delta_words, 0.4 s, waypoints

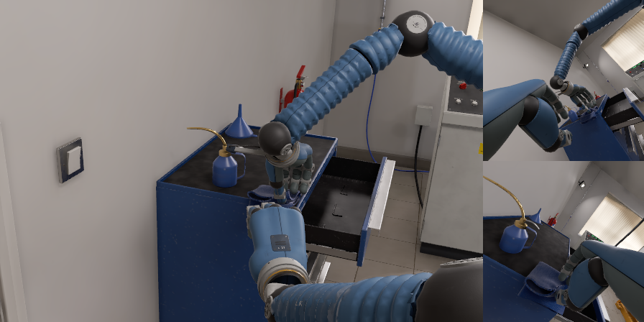R 150 644 1389, 10 97 24, 36 -26 89, 27, tips 27 48 198, 37 101 199, 7 101 199, -22 102 194. L 97 593 991, -7 64 77, 6 77 -63, 35, tips 26 -45 198, 37 -105 200, 7 -105 199, -22 -106 194. Camera 840, 1 37 93, 100 -4 0

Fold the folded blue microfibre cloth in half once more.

R right 2 down 1 away 3 tipnear 10 tipleft 4 close 1t500500500i500500500m500499501r500500499 L tipaway 0 close 1t500500500i500500500
